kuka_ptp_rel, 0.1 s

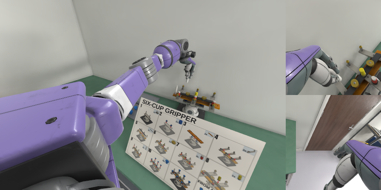R joints 45 110 21 99 103 -92 23, 380 -438 475, 0 0 -100, 98 -18 0, 96, tips 15 -12 123, 21 106 124, 4 106 125, -13 107 122. L joints 119 47 -67 35 77 -66 -5, 679 489 286, 8 -5 -100, -99 -15 -7, 4, tips 15 -36 124, 24 -52 125, 5 -57 125, -10 -43 56. Torso joints 431. Base. Head 63 32. Camera 127 80 517, 39 76 -52, 89 -45 0

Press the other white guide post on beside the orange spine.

R: PTP_REL {A1 0.04, A2 -0.06, A3 -0.03, A4 -0.04, A5 -0.03, A6 -0.03, A7 -0.05}
L: PTP_REL {A1 -0.01, A2 0.05, A3 -0.02, A4 0.16, A5 -0.04, A6 -0.02, A7 0.12}
L: GRIP(0.0)
SET_base({forward -0.1, left 0.1, turn_left -0.93})
